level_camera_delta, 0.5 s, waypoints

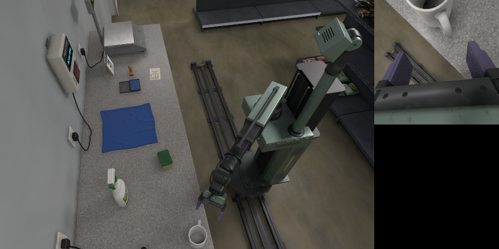R 100 1121 353, -28 78 -56, -90 0 45, 94. Base. Camera 2131, 0 80 60, 100 0 0

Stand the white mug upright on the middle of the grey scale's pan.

R500522500498500501500
